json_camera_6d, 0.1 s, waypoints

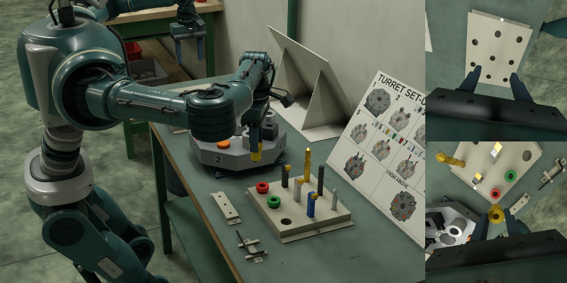R 109 5 1312, 5 88 47, -29 47 -84, 33. L -77 -283 1769, 4 88 47, -94 19 -27, 61. Base. Camera 798, -4 -88 -47
{"right": {"position": [0.109, 0.005, 1.312], "rotation": [0.957, 0.097, -0.274, -0.287, 0.466, -0.837], "gripper": 0.033}, "left": {"position": [-0.077, -0.283, 1.769], "rotation": [0.326, 0.436, -0.839, -0.945, 0.188, -0.269], "gripper": 0.061}, "base": [0.000, 0.000, 0.000]}

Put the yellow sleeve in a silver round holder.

{"right": {"position": [0.070, -0.051, 1.377], "rotation": [0.992, -0.094, 0.085, 0.120, 0.468, -0.876], "gripper": 0.023}, "left": {"position": [-0.077, -0.283, 1.769], "rotation": [0.326, 0.436, -0.839, -0.944, 0.190, -0.268], "gripper": 0.061}, "base": [0.000, 0.000, 0.000]}
